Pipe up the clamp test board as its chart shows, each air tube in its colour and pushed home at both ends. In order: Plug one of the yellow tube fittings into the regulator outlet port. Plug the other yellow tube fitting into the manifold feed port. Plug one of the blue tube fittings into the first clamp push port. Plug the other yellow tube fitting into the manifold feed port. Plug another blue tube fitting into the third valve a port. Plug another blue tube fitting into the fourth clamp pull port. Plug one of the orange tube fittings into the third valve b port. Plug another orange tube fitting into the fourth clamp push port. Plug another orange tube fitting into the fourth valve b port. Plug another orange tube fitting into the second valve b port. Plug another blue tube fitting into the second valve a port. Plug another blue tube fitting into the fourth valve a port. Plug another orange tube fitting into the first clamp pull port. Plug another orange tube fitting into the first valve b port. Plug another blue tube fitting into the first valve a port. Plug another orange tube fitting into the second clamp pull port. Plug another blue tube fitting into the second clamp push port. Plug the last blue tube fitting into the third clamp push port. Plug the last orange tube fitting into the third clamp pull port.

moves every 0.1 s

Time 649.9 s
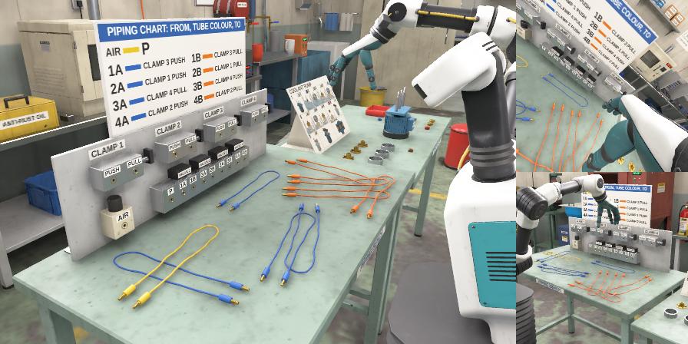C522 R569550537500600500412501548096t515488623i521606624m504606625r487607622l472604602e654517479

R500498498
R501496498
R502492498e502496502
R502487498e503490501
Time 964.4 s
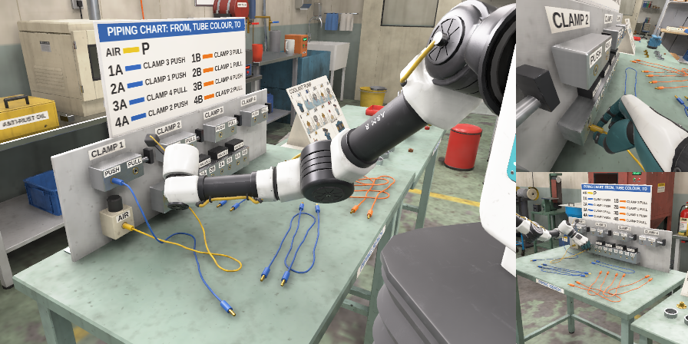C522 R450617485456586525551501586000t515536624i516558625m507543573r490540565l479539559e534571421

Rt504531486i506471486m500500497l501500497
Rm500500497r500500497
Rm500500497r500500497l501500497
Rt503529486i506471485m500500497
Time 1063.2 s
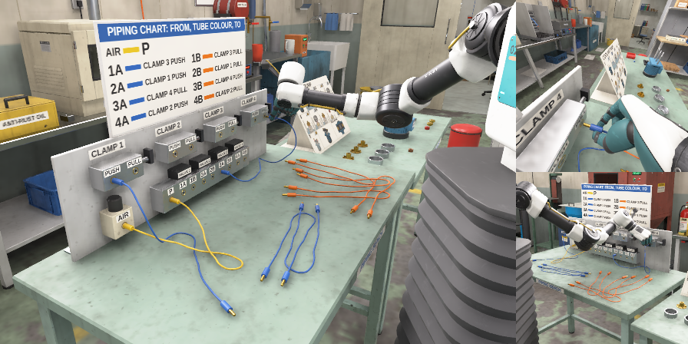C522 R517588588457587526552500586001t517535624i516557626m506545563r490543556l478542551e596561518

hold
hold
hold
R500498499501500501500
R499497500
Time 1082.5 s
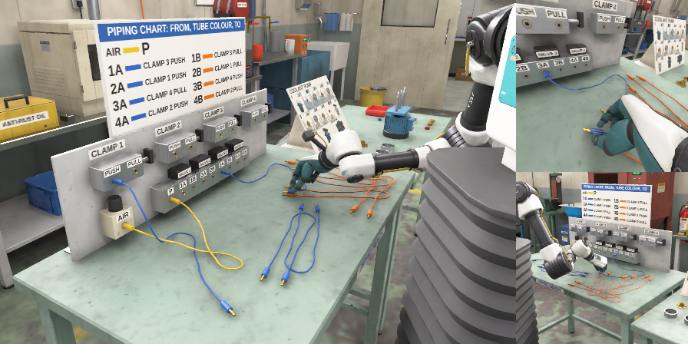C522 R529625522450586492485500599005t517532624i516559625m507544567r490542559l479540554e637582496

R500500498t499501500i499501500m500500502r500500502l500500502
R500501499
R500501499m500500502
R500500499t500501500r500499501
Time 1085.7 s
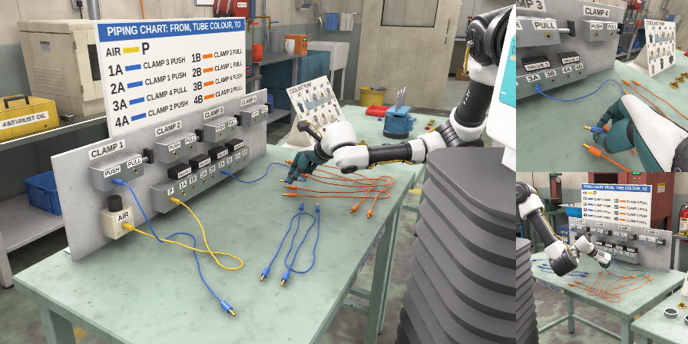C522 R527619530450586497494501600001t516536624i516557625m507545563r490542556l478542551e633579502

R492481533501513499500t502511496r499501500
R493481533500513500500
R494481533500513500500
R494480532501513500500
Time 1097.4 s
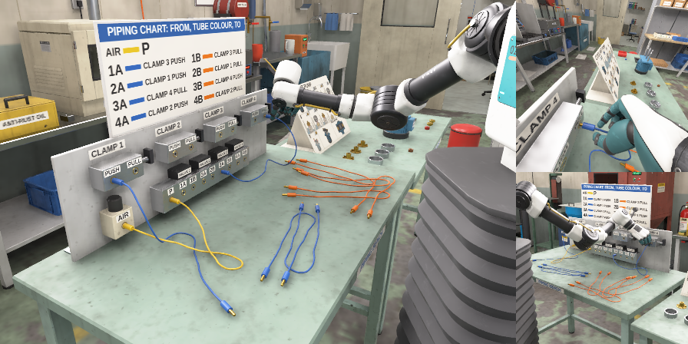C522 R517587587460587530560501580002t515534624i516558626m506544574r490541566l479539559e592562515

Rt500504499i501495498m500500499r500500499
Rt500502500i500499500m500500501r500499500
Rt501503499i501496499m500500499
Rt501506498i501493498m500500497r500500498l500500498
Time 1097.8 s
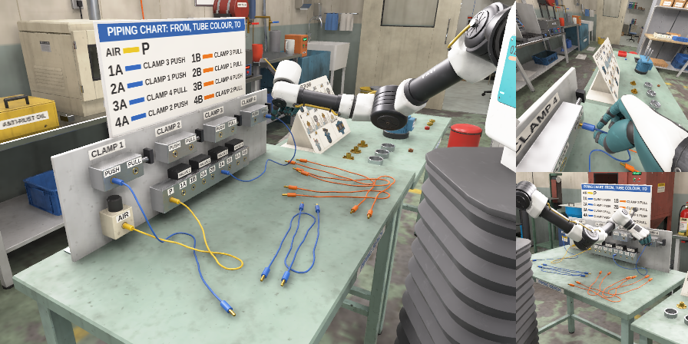C522 R517587587460587530560501580000t515537624i516555625m506544574r490540566l479539559e592562515

Rt501509497i502489496r500500497l501500497
Rt500499500i500501500m500500501r500500501l500500501
R501497499t500504499i500496499m500500501r500500501l500500501
Rt500508498i501492497m500500497r500501498l500501498
Rm500500497r500500497l501500497
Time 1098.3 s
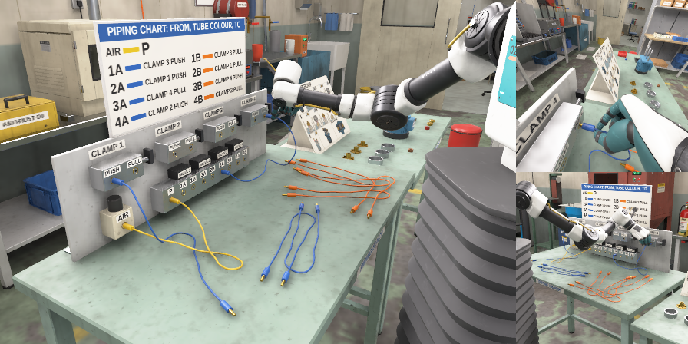C522 R517587588460587529560501580000t515538623i516554625m506544571r490541564l479540557e592562515

R501498499m500500497r500500497l501501497
Rm500500497r500500497l501501498
Rt500505498i501494498l500500498
Rt500503499i501496499m500500497r500500497l500500498
R500498499m500500497r500501498
R499498499t500503499i500497499m500500499l500501499
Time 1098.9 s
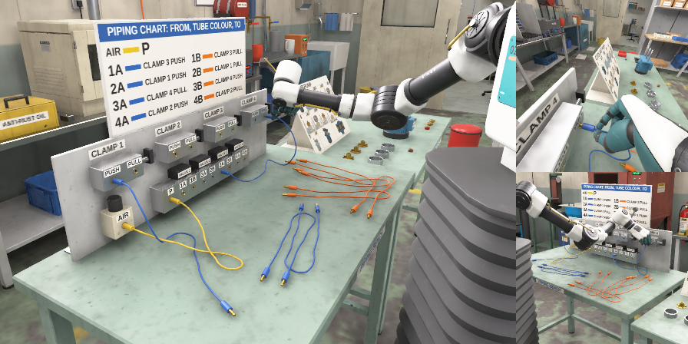C522 R517587588460587530560500580000t516538624i517554625m506544566r490540559l479540553e592562515

R498498500t500502499
R497498501t500502500m500500502r500501501l500500501
R496498501i500498500r500500502l500499502
R496498500i501497499m500500502
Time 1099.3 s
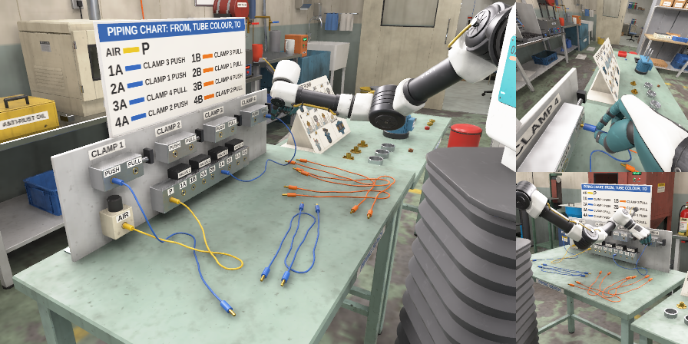C522 R517587588460587530560500580000t514538624i516554625m506544567r490542560l478540554e590562514

R496498501t501499500i500501500
R496499501t501499500i500499500m500500503r500500502l501500502
R495499501m500500503r500499503
R495499501m500500503l500500503
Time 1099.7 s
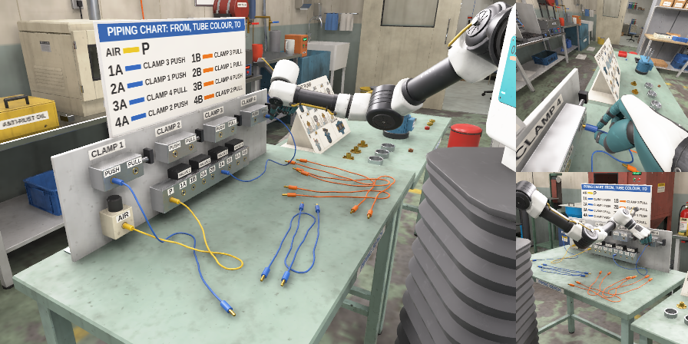C522 R516587589460587530560500580000t513537624i516557626m506544570r490541562l479540556e588562514

R495498500
R495498500m500500502r500500501
R495499501
R495499501i501496499r500500501
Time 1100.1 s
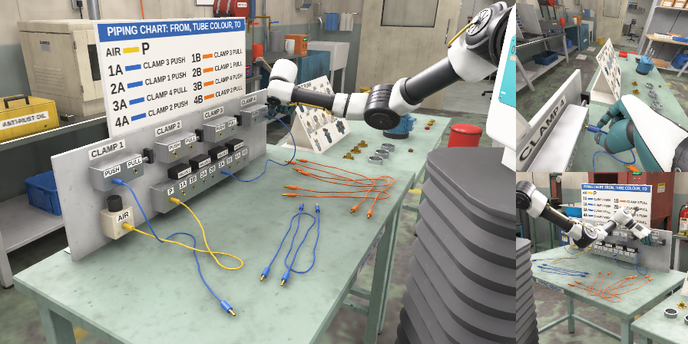C522 R514587589460587530560500580001t513535624i516558627m506544573r490540564l478540558e586561513

R496499500
R496499500
hold
hold
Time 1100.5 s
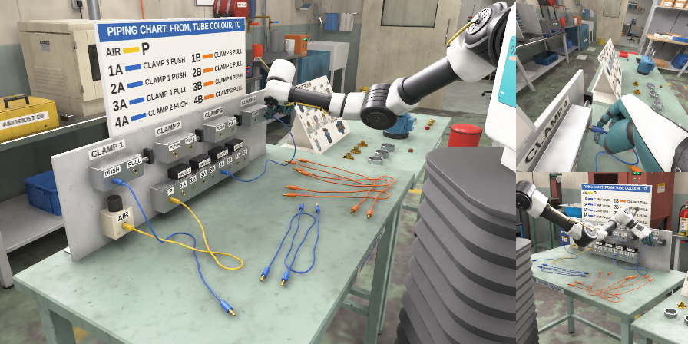C522 R513587590460587530560500580001t514535624i516559627m506544573r490540565l478540558e584561512

hold
Rt500501500i500498499
Rt500501500i500499500
Rt500498500i500502500
Rt500495500i500504500
R500498498t500492500i499508499
Rt501496500i499507498m500500501r500500501l500499501
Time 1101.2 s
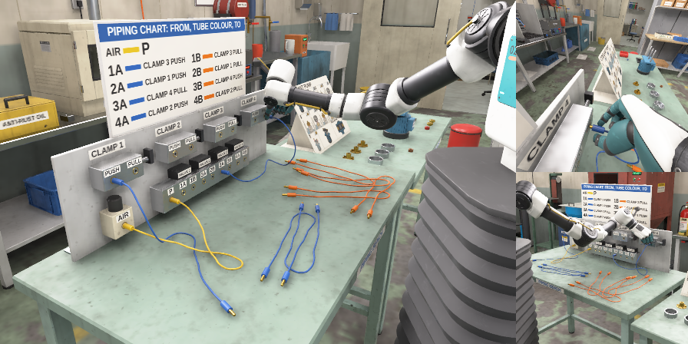C522 R512587590460587529560501580008t514531624i516563627m506544573r490540565l478540558e584561512

Ri499503499
Ri500499500r500500501
hold
Ri500498500
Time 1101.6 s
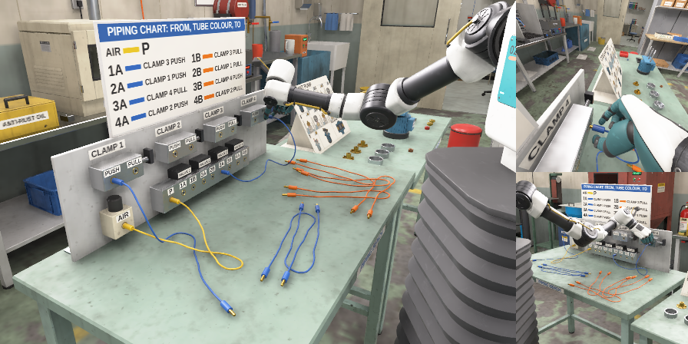C522 R512587590460587530560501580010t514529624i515566626m506544574r490540566l478539559e584561512

R503498498
R506498496500501500500
R509498495500502500500
R510498495500502500500
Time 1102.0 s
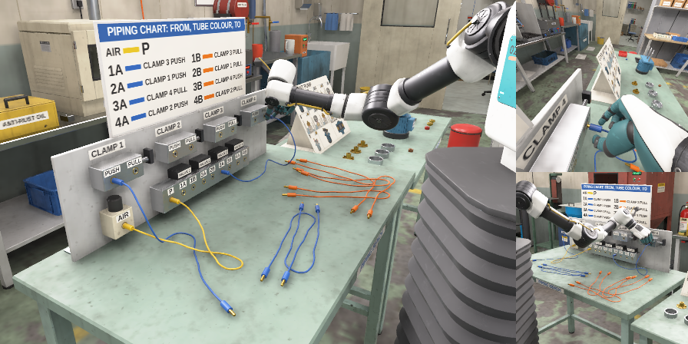C522 R514587589460587530561501579010t514529624i515565626m506544574r490540566l478539559e586561513

R510499495500502500500
R508499496
R505499497500501500500
R503498498
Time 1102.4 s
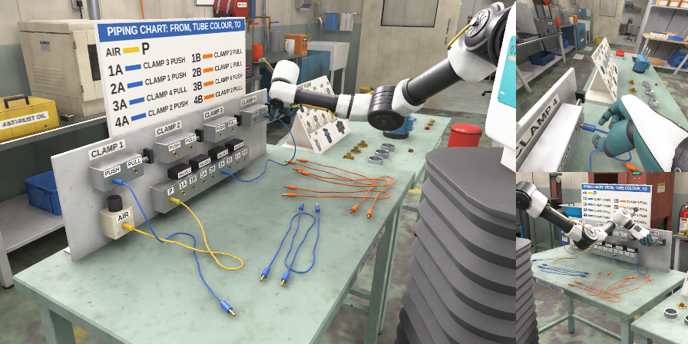C522 R517587588461587531563501578010t514529624i515565626m506544574r490540566l478539559e590562514

hold
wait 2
R500498499t501505500i501494500
R499499499
R499499499i501494500
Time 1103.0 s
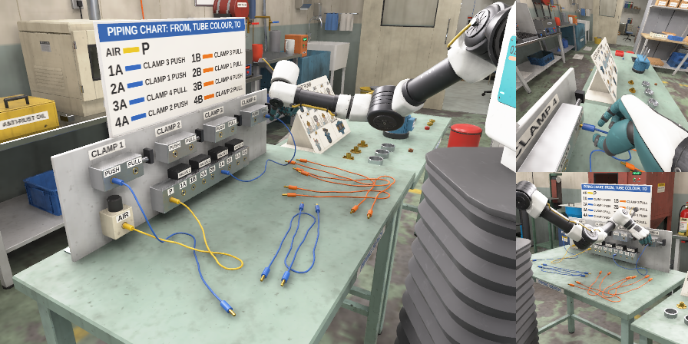C522 R517587588461587531563501578005t515533624i516561626m506544574r490540566l478539559e589562514

Rt500504500i500494500
Rt500504500i501494500
Rt500504500i501493500
Rt500505500i501493499
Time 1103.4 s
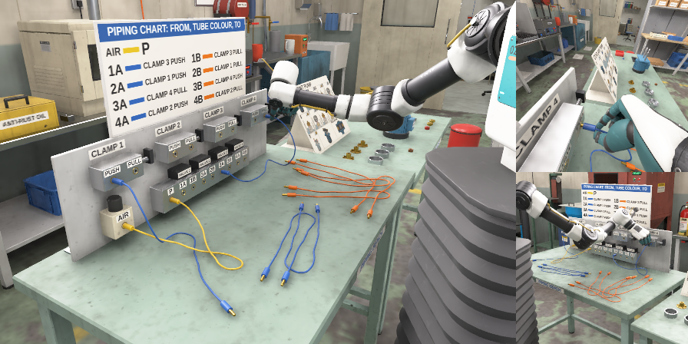C522 R517588588461587531563500578000t515537624i517555626m506544574r490540566l478539559e589562514

Rt500505500i501493498
Rt500506500i501493498
Rt500507499i500497499
Rt500508497i501492497
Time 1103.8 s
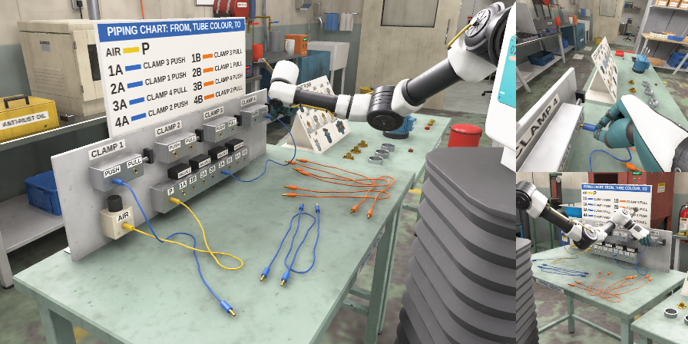C522 R517588588461587531563500578000t515539625i516554626m506544574r490540566l478539559e589562514

R499498499t501515494i502483494m500500497r500500498l501501498
R498498500i503482493r500500497
R497497500m500500497l501501497
R496497500t502519493i504480492m500500497r500500497
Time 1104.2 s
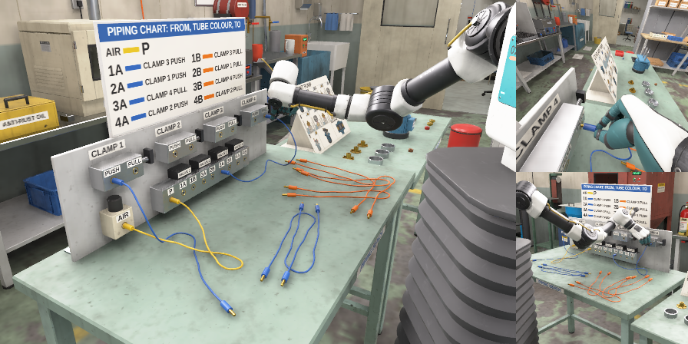C522 R516588588461587531563500578000t515540625i516554626m506544571r490540563l479540557e588562513

R495498501t502521492i504477491m500500497r500500497l500500498
R494498502t503524490i505474489m500500497l500500498
R494498502t503526488i505472487m500500497r500500497l500500498
R493498502t504530486i506471485m500500497l500501498
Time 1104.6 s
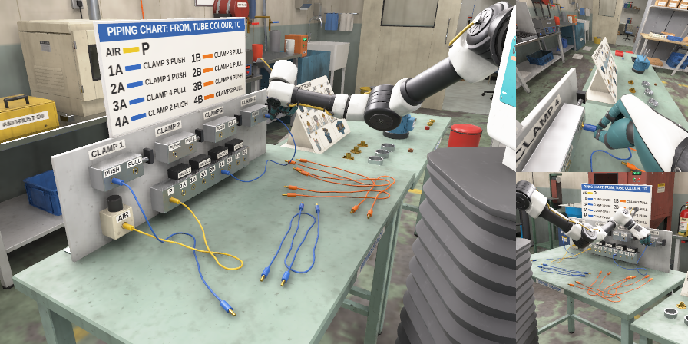C522 R516587588462587531563500578000t515539625i516552626m506544567r490540560l479540554e586562513

R492498502t504531485i506470484m500500497r500501497l500501498
R492498502m500500497l500501498
R492498502m500501498l500501498
R492498502m500501498r500501499
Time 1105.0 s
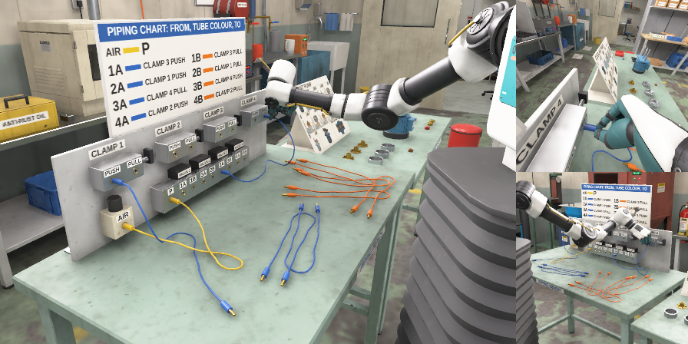C522 R515587589462587531563500577000t515540625i516553626m506544564r490541557l478541552e584561512

R491498502
Rr499501499
Rt504530486r499501499
R492498502
Rr500501499
R493498501
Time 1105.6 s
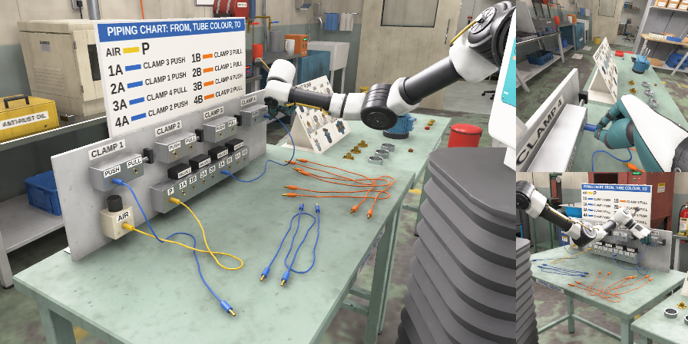C522 R515587589462587531563500577000t515540625i516553626m506545562r490542556l478542551e583561511

R494498500
R496498499
R498498499
R499498498
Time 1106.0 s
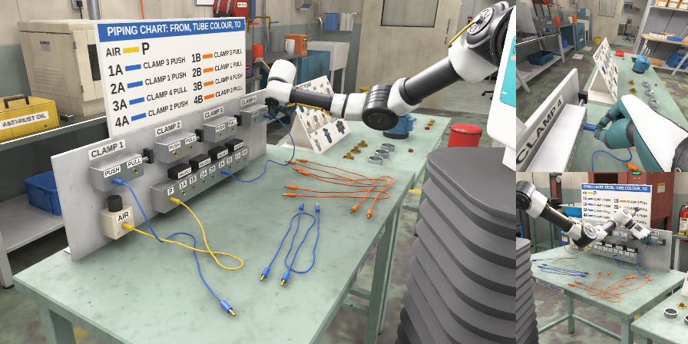C522 R515587589462587531563500578000t515540625i516553626m506545562r490543556l478542551e585561512

R500498497
R501498497
R502498497
R503498497
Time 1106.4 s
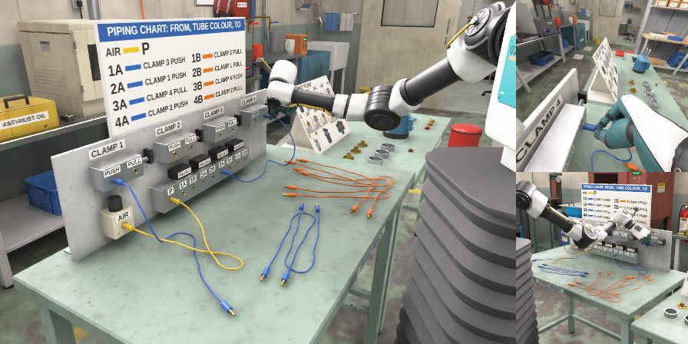C522 R516587588461587531563500578000t515540625i516553626m506545562r490543556l478542551e587562513

R503499497i506469484
R503499497
hold
R503498497
hold
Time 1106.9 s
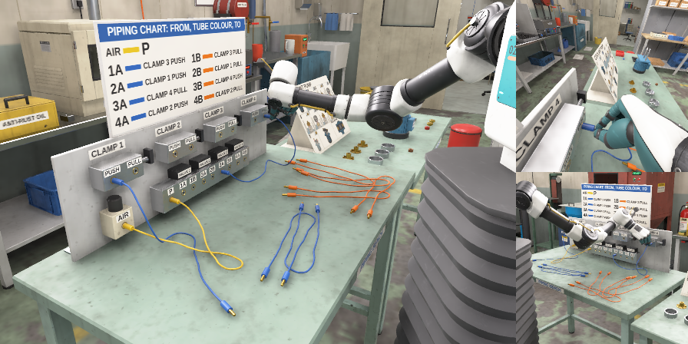C522 R516587588461587531563500578000t515540625i517553626m506545562r490543556l478542551e588562514

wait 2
Rt502522490i504477489m500499502r500500502l500499501
Rt501503497i501496497m500499506r500499503l501498503
Rt500489499i498514500m500498508r500498508l500499505
Rt499486500i498514499m500500506r500499505l501498507
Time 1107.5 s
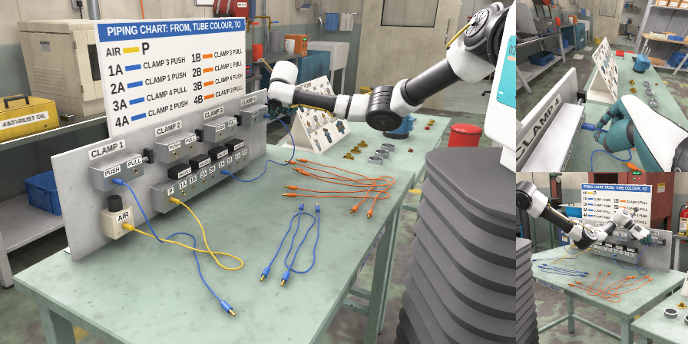C522 R516588588461587531563501578000t516536624i516559625m506543569r490541561l478540555e589562514

Rt499485500i498515499m500500503
Rt499493501i499506500m500500502r500500502
Rt500499500i500501500m500500502r500500502
Rm500500502r500500502l500500501
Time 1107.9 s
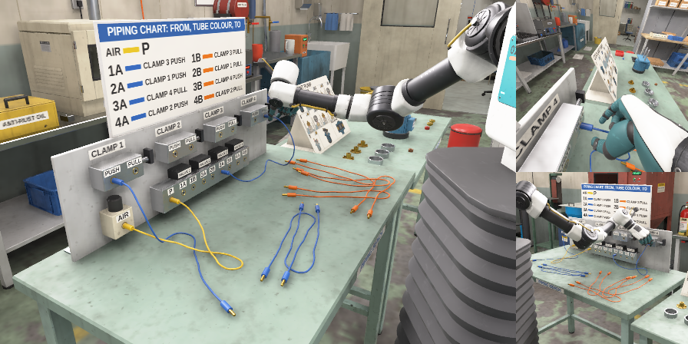C522 R517588588461587531563500578015t515526624i515568625m507543572r490541564l479539559e589562514

Ri500498500m500500502r500500502
R501496499m500500502
R502493498r500499501
R504489497
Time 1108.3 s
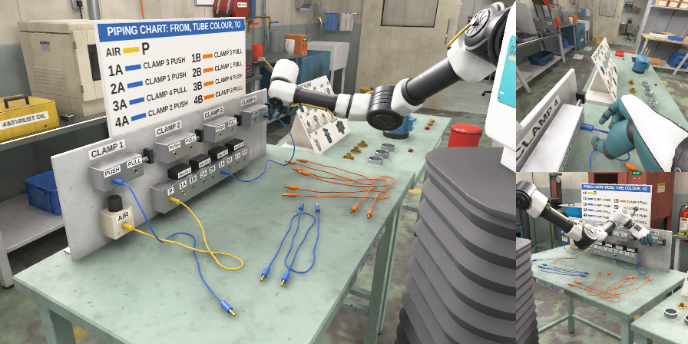C522 R517586588461587531563501578014t515526624i515567625m507543574r490540566l479539560e589562514

R508485495
R512481493
R517479490
R519480489
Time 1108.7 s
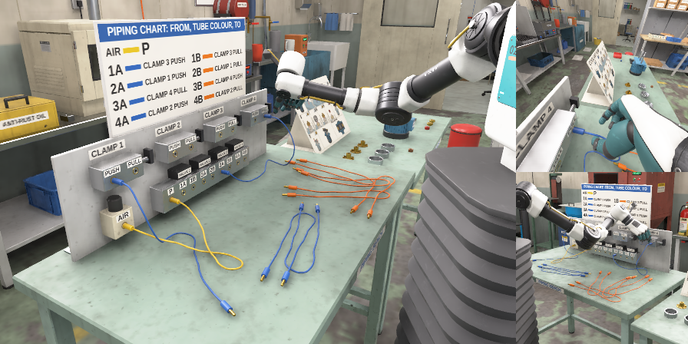C522 R522580585461587531563500578014t515526624i515567625m507543574r490540566l479539560e596560518

R514486492
R506493496
hold
hold
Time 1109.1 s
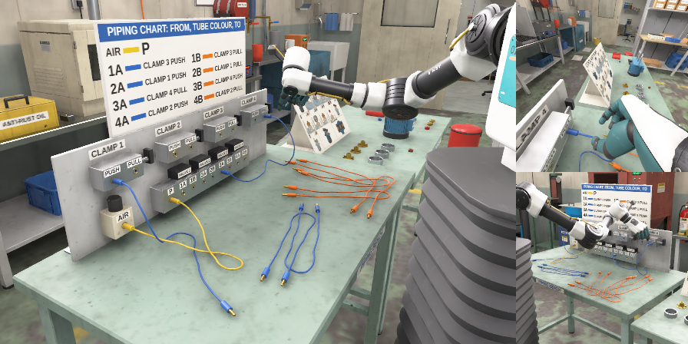C522 R524577584461587531563500578014t515526624i515567625m507543574r490540566l479539560e601558522

hold
R504507495500503500500
R508517492500506500500
R512527487500509499500
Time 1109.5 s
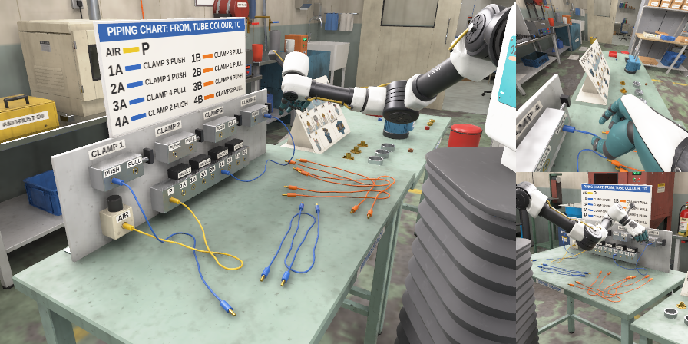C522 R526582582463587533567501574014t515526624i515567625m507543574r490540566l479539560e601560521

R515532485501511499500
R515536483500512499500
R515537483500512499500
R514537483500511500500
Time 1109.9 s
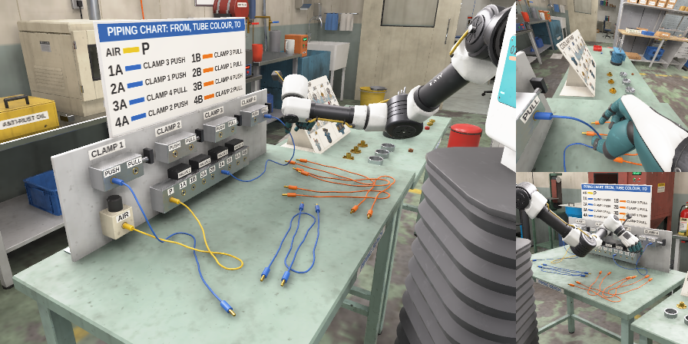C522 R532598576470587539578499562014t515526624i515567625m507543574r490540566l479539560e601568514

R514538483500511500500
R513537482500511501500
R512536482500510501500
R511534483500509500500
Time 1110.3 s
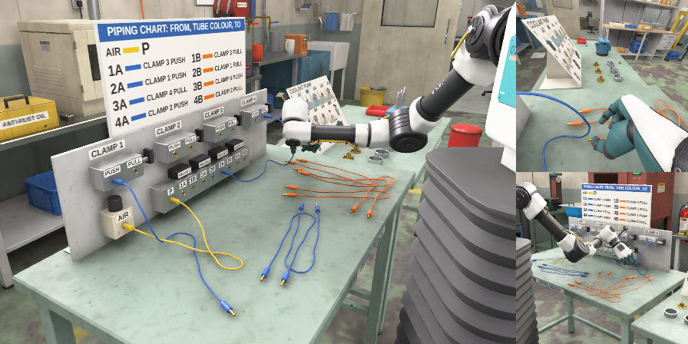C522 R538613569475587543587500550014t515526624i515567625m507543574r490540566l479539560e602575506

R510529485500508500500
R508522488501507500500
R507516491501505500500
R504508494
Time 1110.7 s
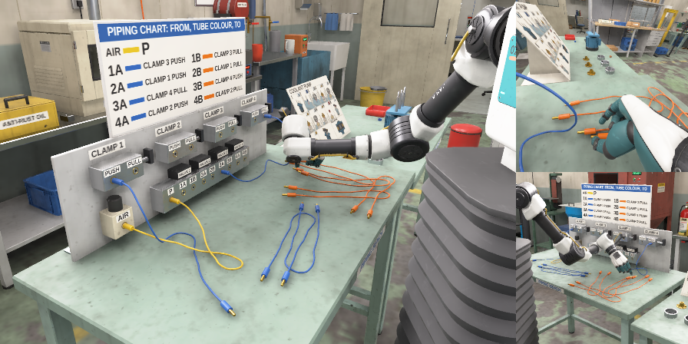C522 R540622565479587545590500543014t515526624i515567625m507543574r490540566l479539560e601579500

hold
hold
hold
R499499502500494500500
R498501506500487500500
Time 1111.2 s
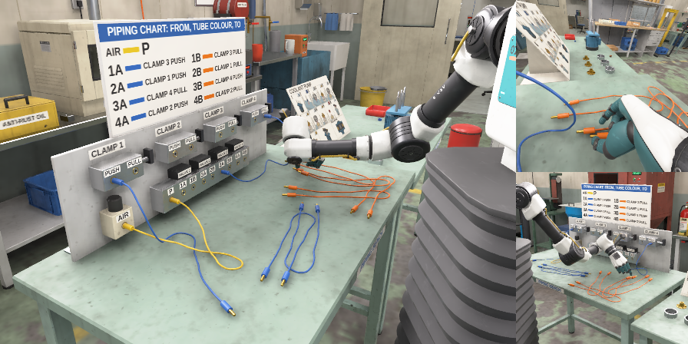C522 R541623565479587545590500543014t515526624i515567625m507543574r490540566l479539560e602580500

R498501509500483501500
R498501509500482501500
R498501508500482500500
R497501508500482500500
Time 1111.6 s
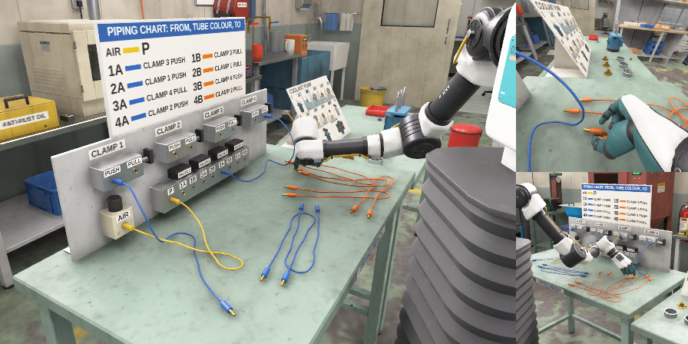C522 R539624569467587538576500565014t515526624i515567625m507543574r490540566l479539560e610578505

R498501506500485500500
R498500505500488500500
R499500503500493500500
hold
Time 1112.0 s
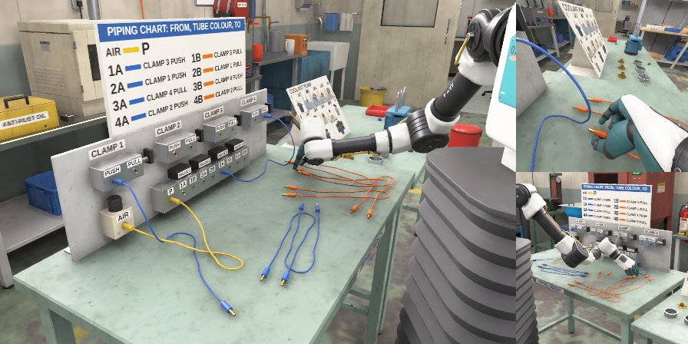C522 R538625571461587531563500577014t515526624i515567625m507543574r490540566l479539560e616576508

hold
hold
R501499499
R501501499500499500500
R501504499
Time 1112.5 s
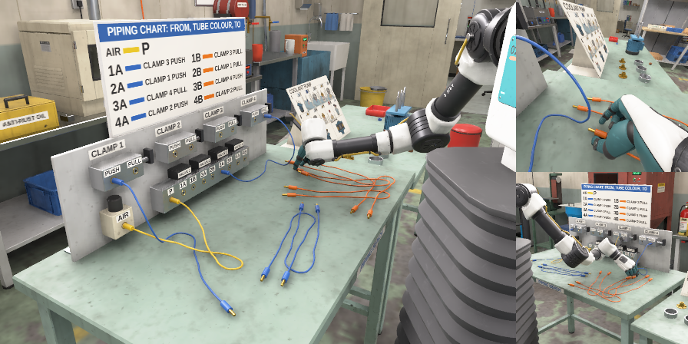C522 R538626571461587531563500578014t515526624i515567625m507543574r490540566l479539560e616576508

R501506499
R500506499
R500504499
R500502499
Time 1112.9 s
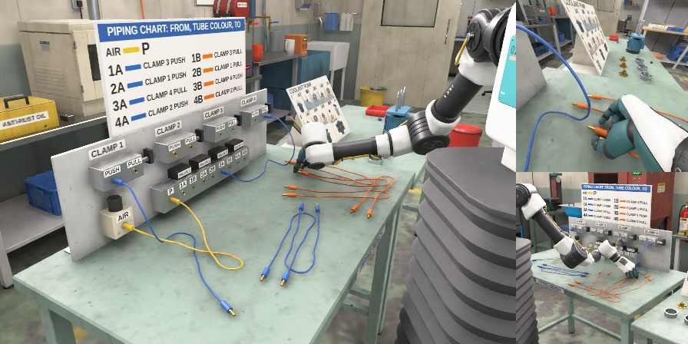C522 R538629571461587531562501578014t515527624i515567625m507543574r490540566l479539560e616577507

R500501499
hold
Ri500499500
Rt500505499i501495499m500500499r500500499l500500499
Rt500508498i501491498m500500497r500500497l501500497
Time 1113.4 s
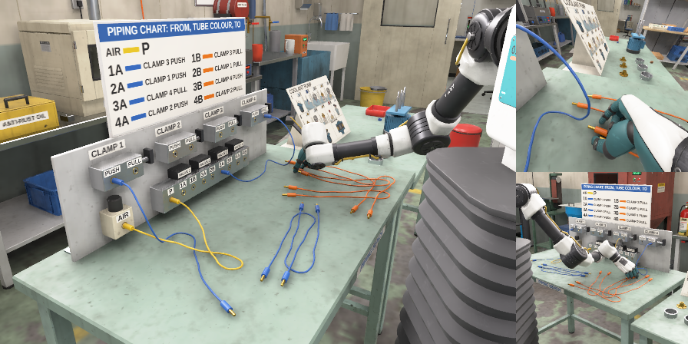C522 R538629571461587531562501578013t515527624i515566625m507543574r490540566l479539560e616577507

hold
Rt500508498i501493498m500500497r500500497l501500497
Rt500506499i501495499m500500497r500500497l501500497
Rm500500497
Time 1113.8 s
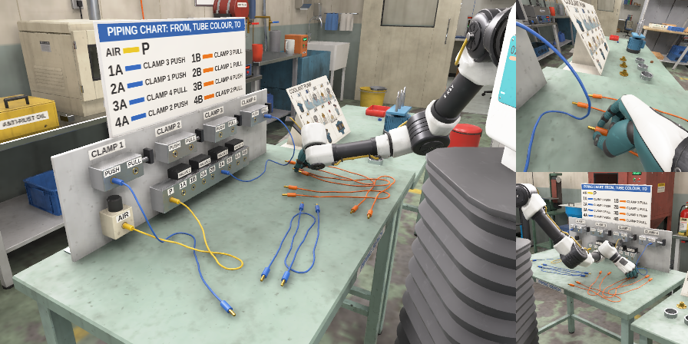C522 R538629571461587531562501578001t517535622i517558623m507543570r490540562l480539556e616577507

Rt499505499i500496499m500500497r500500497l500500498
Rt499506499i500495499m500500497r500501497l500500498
Rt499505499i500496499m500500497
Rt500506499i501495499m500500497r500501498l500501498
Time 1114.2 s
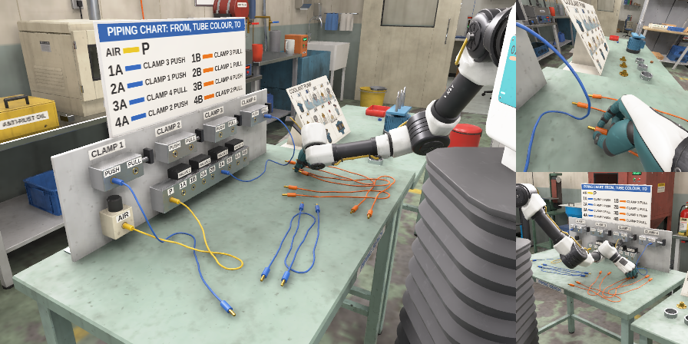C522 R538629571461587531562501578000t517535623i516558624m507544566r490540559l479539553e616577507

Ri501495498m500500497r500501498
Rt499507498i501493498m500501498
Rr499501499l500501499
Rm500501499r499501499
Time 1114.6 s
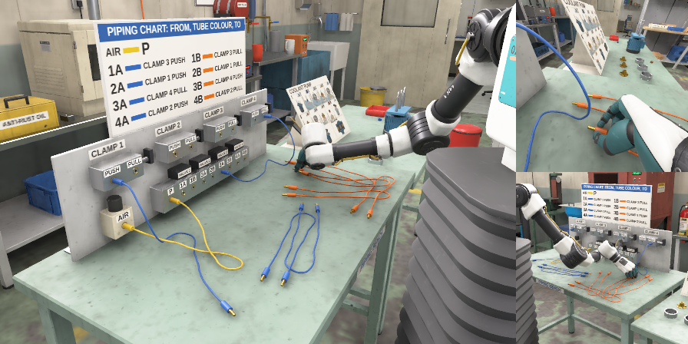C522 R538629571461587531562501578000t516535623i516557624m507544563r490542557l479540551e616577507

Rt500508498
Rr500501499l500501500
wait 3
R500499500
R500498500
R500496500
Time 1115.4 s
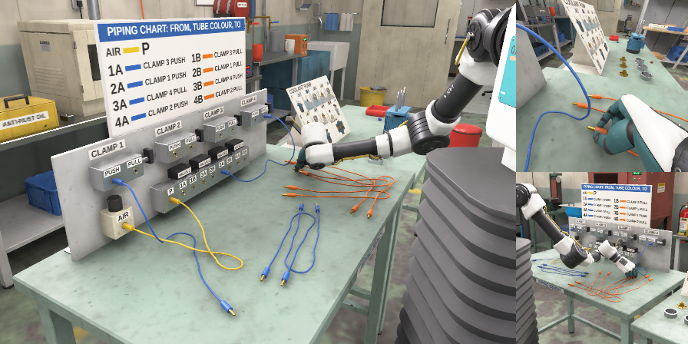C522 R538629571461587531562501578000t516536623i516557624m507545563r490542556l478541551e616577507

R500495499
R500494499t500505499i501495499r500501500
R501493499t499501500i500498500m500500501r500500501
R501492499m500500502r500500502l501500501
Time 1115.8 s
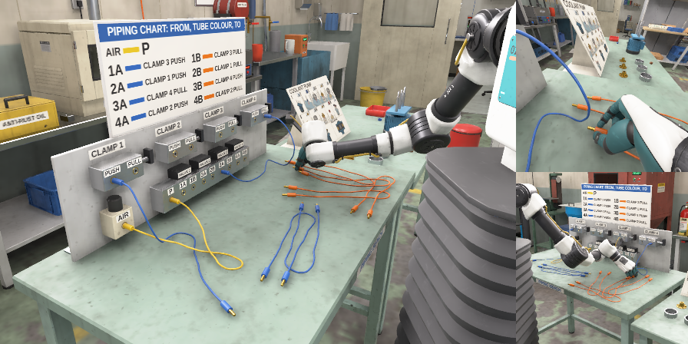C522 R539627571461587531562500578001t516535624i516558625m507545563r490543557l478542551e616576508

R500492499t500503499i500497499m500500503r500499502l501499502
R501493497500501500500
R502493494500502500500m499499502r500499501
R504493490500503500500r500500501l500500501
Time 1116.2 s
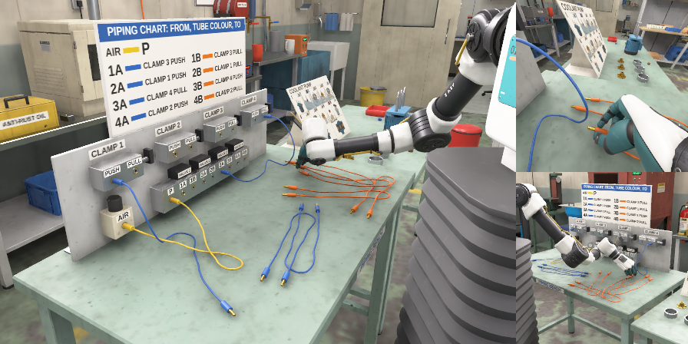C522 R539625570461587531564501577000t515536624i516558625m506544566r490542559l479541553e617576509

R506493488500504500500
R507496487500505500500m500500501
R506498487500505500500
R504500488500504500500
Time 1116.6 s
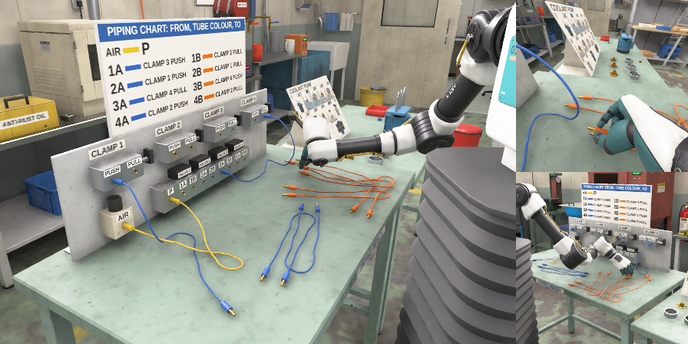C522 R542624565463587534569501573000t515536624i516558625m506544567r490542559l479541554e619577507

R503500492500503500500
hold
R500499498
hold
hold
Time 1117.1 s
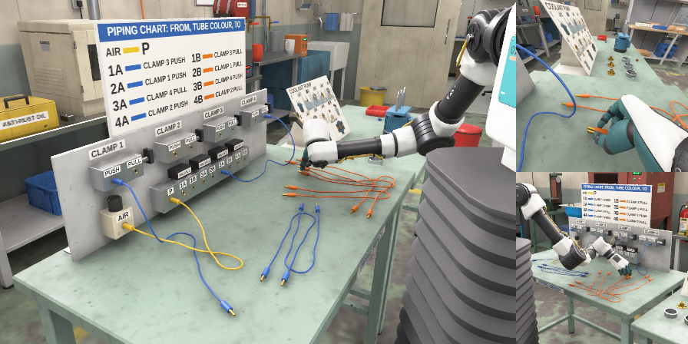C522 R542624563464587534570501571000t515536624i516558625m506544567r490542559l479541554e619578506

R500498499
hold
hold
hold
R499498499
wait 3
R501500500
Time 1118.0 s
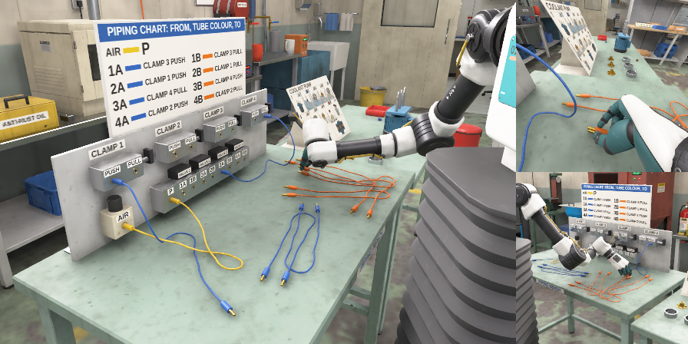C522 R542624563464587534570501571000t515536624i516558625m506544567r490542559l479541554e618578506

R502501500
R501501500
R500500500t501504499
R500500499
